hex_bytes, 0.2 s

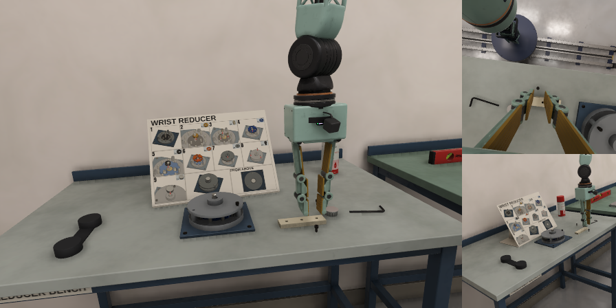R 181 296 629, 0 100 0, -100 0 -7, 30. Base. Camera 367, -2 25 97, 100 6 0

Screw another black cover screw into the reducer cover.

8027E080880880F7CBD4D800800800
